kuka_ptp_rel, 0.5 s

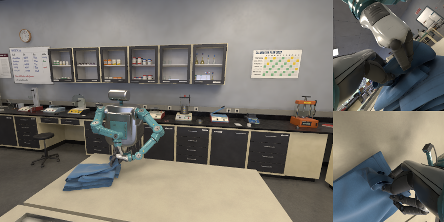R joints 75 -18 -94 61 59 -77 -46, 444 131 107, 57 -40 -72, -35 67 -65, 0, tips 15 36 125, 22 51 126, 5 52 126. L joints 62 54 -100 86 37 34 22, 497 155 108, 40 -60 -69, -32 61 -72, 0, tips 16 -37 125, 22 -51 126, 5 -49 125. Torso joints 358. Base. Camera 1535 862 778, -96 -23 -18, -24 97 1

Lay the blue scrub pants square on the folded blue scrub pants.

R: PTP_REL {A1 -3.26, A2 -4.02, A3 1.35, A4 -5.04, A5 -5.50, A6 -2.17, A7 -1.65}
R: GRIP(0.0)
L: PTP_REL {A1 -2.22, A2 -0.31, A3 0.24, A4 -3.12, A5 0.01, A6 4.82, A7 -0.82}
SET_torso({t1 -1.6})
